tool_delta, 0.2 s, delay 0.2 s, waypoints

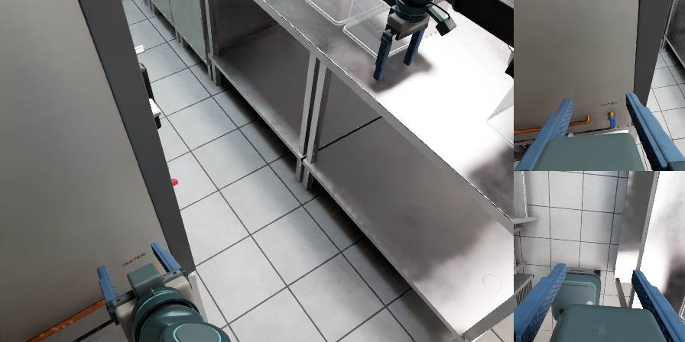R 304 661 765, 0 100 0, 84 0 54, 80. L -170 557 250, -47 56 68, 86 9 51, 64. Camera 1857, 0 81 59, 100 0 0

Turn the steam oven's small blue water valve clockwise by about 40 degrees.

R500500527500500500500 L477502515500500500500
